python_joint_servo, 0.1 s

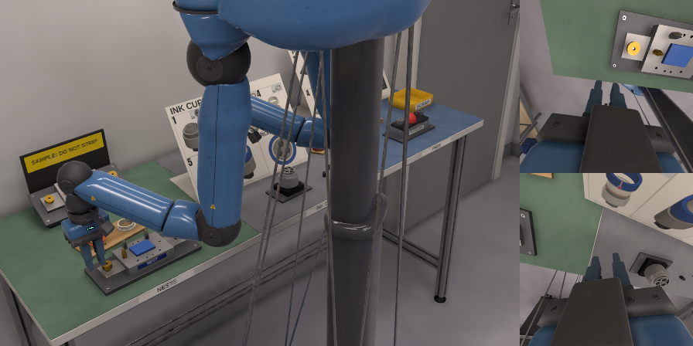R joints -6 -22 132 0 -110 6, 290 -190 118, 0 0 -100, 0 -100 0, 24. L joints 11 0 113 0 -112 -40, 418 283 115, 0 -1 -100, -50 -87 1, 18. Torso joints 834. Base. Camera -409 1136 968, 36 -79 -50, -92 -39 -5
right.servo_j([-0.098, -0.381, 2.299, 0.001, -1.920, 0.104])
right.gripper.move(0.024)
left.servo_j([0.184, -0.007, 1.965, 0.003, -1.957, -0.706])
left.gripper.move(0.018)
torso.move(0.834)
base.move(0.000, 0.000, 0.000)

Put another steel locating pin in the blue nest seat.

right.servo_j([-0.090, -0.385, 2.302, 0.004, -1.918, 0.096])
left.servo_j([0.179, -0.009, 1.970, 0.001, -1.958, -0.702])
base.move(-0.004, -0.035, -0.047)
